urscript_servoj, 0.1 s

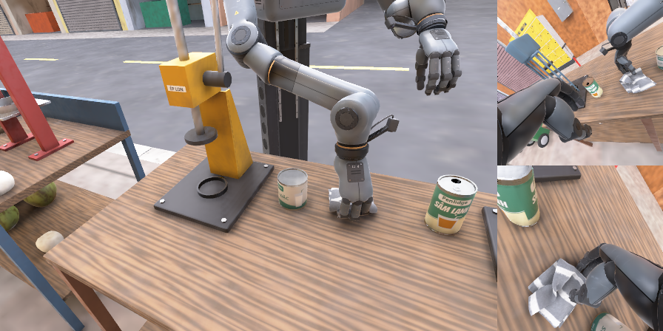R joints 43 19 -47 54 38 -70 53, 625 -146 43, -44 15 -89, 84 -28 -46, 37, tips 17 20 124, 26 73 125, 6 74 124, -15 73 121. L joints 6 39 -32 128 15 -67 32, 509 130 233, 12 -5 -99, -93 33 -13, 40, tips 17 -18 124, 26 -75 125, 6 -75 125, -15 -75 121. Torso joints 706. Camera 1048 -492 502, -81 20 -55, 30 95 -10
servoj([0.7452, 0.3378, -0.8274, 0.9378, 0.6689, -1.2146, 0.9278]) # right
rq_move(157) # right
set_thumb([0.017, 0.020, 0.124]) # right
set_index([0.026, 0.073, 0.125]) # right
set_middle([0.006, 0.074, 0.124]) # right
set_ring([-0.015, 0.073, 0.121]) # right
servoj([0.0969, 0.6760, -0.5597, 2.2352, 0.2624, -1.1714, 0.5519]) # left
rq_move(148) # left
set_thumb([0.017, -0.018, 0.124]) # left
set_index([0.026, -0.075, 0.125]) # left
set_middle([0.006, -0.075, 0.125]) # left
set_ring([-0.015, -0.075, 0.121]) # left
set_torso([0.706])

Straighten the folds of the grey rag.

servoj([0.6886, 0.4191, -0.8503, 1.1452, 0.5704, -1.2463, 1.0393]) # right
rq_move(159) # right
set_index([0.026, 0.074, 0.125]) # right
set_middle([0.006, 0.073, 0.124]) # right
servoj([0.0969, 0.6760, -0.5601, 2.2357, 0.2614, -1.1719, 0.5522]) # left
set_middle([0.006, -0.076, 0.125]) # left
set_ring([-0.016, -0.076, 0.121]) # left
